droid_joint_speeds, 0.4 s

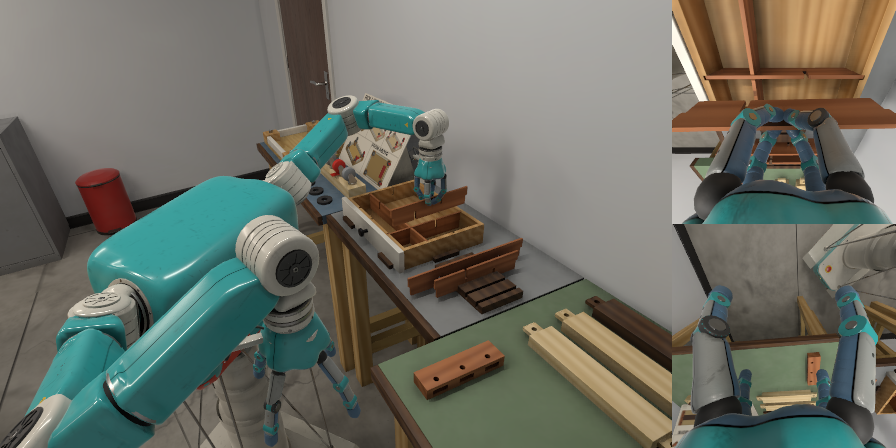R joints 96 64 -50 100 -70 115 155, 427 -247 248, 0 0 -100, 0 100 0, 126, tips 0 -73 123, 72 0 123, 0 72 123, -72 0 123. L joints 123 109 -111 109 -72 91 116, 366 496 146, 1 0 -100, -10 100 0, 5, tips 0 8 122, 9 0 122, 0 -10 122, -10 0 122. Torso joints 329. Base. Camera 679 -535 710, -45 74 -50, 88 47 -10

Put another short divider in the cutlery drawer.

[-0.01, 0.00, 0.00, 0.00, -0.01, -0.01, 0.00, 0.00, 0.000, 0.000, 0.000, 0.000, 0.000, 0.000, 0.000, 0.000, 0.000, 0.000, 0.000, 0.000, 0.16, 0.69, -0.05, 0.12, -0.26, 0.33, -0.44, 1.00, 0.000, 0.000, 0.000, 0.000, 0.000, 0.000, 0.000, 0.000, 0.000, 0.000, 0.000, 0.000, 0.004, 0.000, 0.000, 0.000]
